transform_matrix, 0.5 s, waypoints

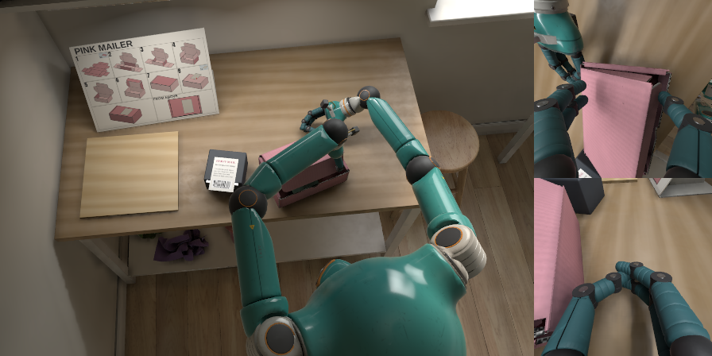R 677 -180 829, 25 79 -56, 95 -31 0, 0, tips 0 3 141, 12 -2 143, -12 -1 143. L 520 -179 924, 23 -17 -96, -97 1 -24, 99, tips 0 58 146, 12 -58 146, -12 -58 146. Base. Camera -83 288 2286, 40 -17 -90, -44 -90 -3
right matrix: 0.176 0.952 0.252 0.677 0.534 -0.307 0.788 -0.180 0.827 -0.004 -0.562 0.829; gripper: 0.000; thumb: 0.000 0.003 0.141; index: 0.012 -0.002 0.143; middle: -0.012 -0.001 0.143
left matrix: -0.050 -0.971 0.235 0.520 -0.985 0.009 -0.174 -0.179 0.167 -0.240 -0.956 0.924; gripper: 0.099; thumb: 0.000 0.058 0.146; index: 0.012 -0.058 0.146; middle: -0.012 -0.058 0.146
base: 0.000 0.000 0.000

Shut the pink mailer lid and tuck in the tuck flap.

right matrix: 0.175 0.950 0.258 0.676 0.535 -0.312 0.785 -0.180 0.826 0.000 -0.563 0.829; thumb: 0.000 0.023 0.125; index: 0.012 -0.020 0.133; middle: -0.012 -0.018 0.133
left matrix: -0.052 -0.974 0.220 0.525 -0.984 0.012 -0.179 -0.180 0.172 -0.225 -0.959 0.925; gripper: 0.096; thumb: 0.000 0.055 0.146; index: 0.012 -0.058 0.147; middle: -0.012 -0.058 0.147
